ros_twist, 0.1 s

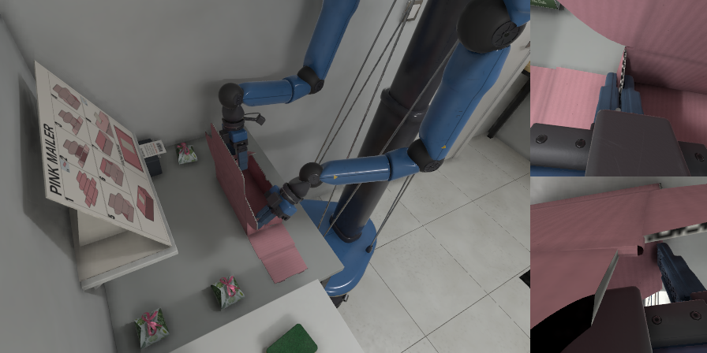R 464 -109 116, 0 21 -98, 1 -98 -21, 86. L 492 112 56, 76 1 -65, 1 -100 0, 7. Base. Camera 772 573 875, -35 -57 -75, -89 45 8

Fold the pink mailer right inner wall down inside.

right_twist: {linear: {x: -0.005, y: 0.028, z: -0.022}, angular: {x: 0.15, y: -0.02, z: 0.07}}
right_gripper: {position: 0.080}
left_twist: {linear: {x: 0.000, y: 0.000, z: 0.000}, angular: {x: 0.00, y: 0.00, z: 0.00}}
left_gripper: {position: 0.000}
cmd_vel: {linear: {x: 0.000, y: 0.000}, angular: {z: 0.00}}
